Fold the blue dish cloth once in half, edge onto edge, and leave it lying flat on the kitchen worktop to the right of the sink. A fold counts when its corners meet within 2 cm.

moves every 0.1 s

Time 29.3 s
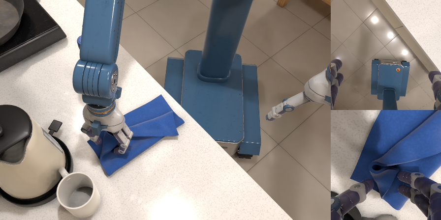C560 R469683333498599488596498472033t500474645i512525646m488525646e485579412 L578645330500600500400500508126t500575645i512426647m488426647e597566413

R482497505t500512497i500490498m500490498
R480492506500501500500t500497502i500503501m500502501
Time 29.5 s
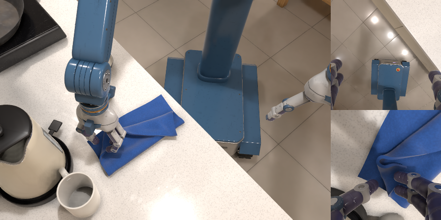C560 R465683334498599488596498472020t500482643i512519645m488519645e483580412 L578645330500600500400500508126t500575645i512426647m488426647e597566413

R487474505
R499457505500502500500
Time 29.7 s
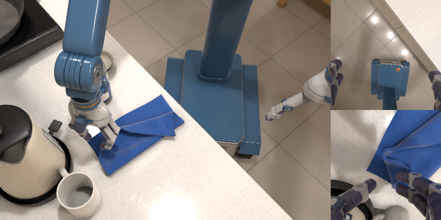C560 R463676334499599488596498471031t500475645i512524646m488524646e481579415 L578645330501600500400501508126t500575645i512426647m488426647e597566413

R519457507502506501500
R537467508505511501500
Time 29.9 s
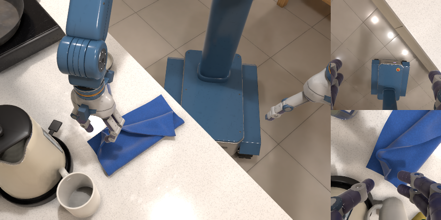C560 R468668335497599489594499466034t500474646i512526647m488525647e483573417 L578645331501600500400501508126t500575645i512426647m488426647e597566412

R548480508506513502500m500501500
R553493509506514502500
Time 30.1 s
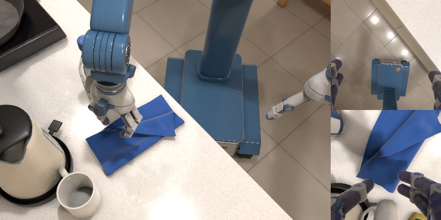C560 R479664337495600494590502457035t500474646i512526647m488525647e491569417 L578645330500600500400500508126t500575645i512426647m488426647e597566412

R555502509507515501500
R554506509506515501500
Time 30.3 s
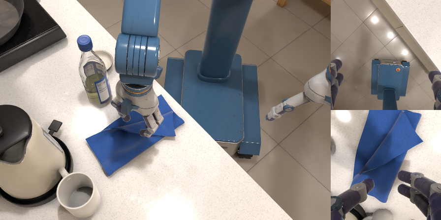C560 R490665339493600500585506447035t500474646i512526647m488526647e501568416 L578645330500600500400500508126t500575645i512426647m488426647e597567412

R553513509506514502500
R551518509505514502500
